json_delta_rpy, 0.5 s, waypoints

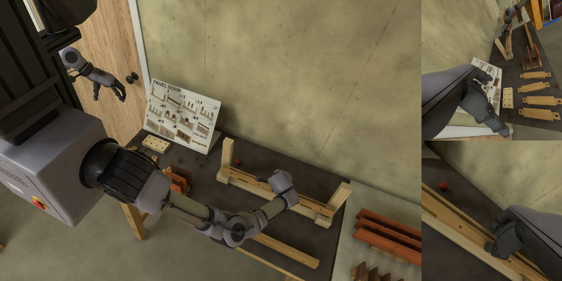R 533 -522 105, 2 -3 -100, 100 3 2, 16, tips 15 31 124, 22 62 126, 5 62 125, -12 43 56, -28 40 51. L 440 260 374, 0 1 -100, -50 87 1, 96, tips 15 12 123, 26 -105 124, 5 -106 125, -16 -106 122, -40 -102 103. Base. Camera -193 -538 1141, 60 29 -74, 45 -89 2

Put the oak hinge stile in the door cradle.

{"right": {"position": {"x": 4.7, "y": -1.1, "z": -1.7}, "rotation": {"roll": 0.0, "pitch": -0.3, "yaw": 0.2}, "grip": 0.01, "thumb": {"thumb_x": 4.8, "thumb_y": 33.7, "thumb_z": -15.9}, "index": {"index_x": -1.9, "index_y": -19.5, "index_z": -7.5}, "middle": {"middle_x": 0.0, "middle_y": -17.4, "middle_z": -8.5}, "ring": {"ring_x": 0.1, "ring_y": 0.0, "ring_z": -0.1}, "little": {"little_x": 0.2, "little_y": 0.1, "little_z": -0.1}}, "left": {"position": {"x": 0.1, "y": -0.2, "z": 0.0}, "rotation": {"roll": -0.1, "pitch": 0.0, "yaw": 0.0}}}
